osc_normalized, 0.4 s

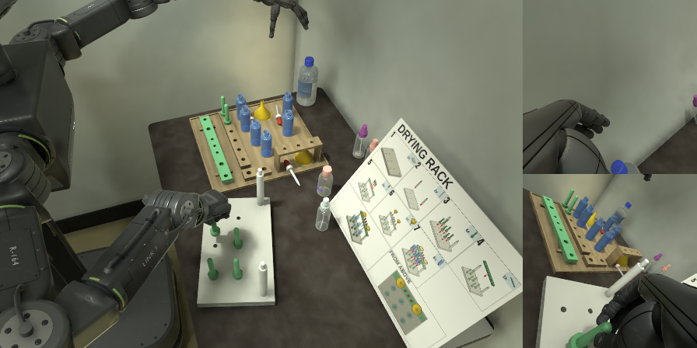R 401 -209 119, 4 8 -100, 77 64 8, 4, tips 12 30 104, 20 48 106, 5 44 105, -9 36 47, -19 35 42. L 712 258 281, 14 -28 -95, -98 8 -17, 81, tips 13 10 103, 18 -89 104, 3 -90 105, -11 -90 102, -24 -88 86. Base. Camera 383 -762 875, 15 65 -75, 97 -24 -1

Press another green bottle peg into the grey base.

[-0.009, -0.041, -0.069, 0.000, 0.000, 0.000, 1.00, 0.000, 0.000, 0.000, 0.000, 0.000, 0.000, 0.000, 0.000, 0.000, 0.000, 0.000, 0.000, 0.000, 0.000, 0.000, 0.000, 0.000, 0.000, 0.000, 0.000, 0.000, -1.00, 0.000, 0.000, 0.000, 0.000, 0.000, 0.000, 0.000, 0.000, 0.000, 0.000, 0.000, 0.000, 0.000, 0.000, 0.000, 0.000, 0.000, 0.000]
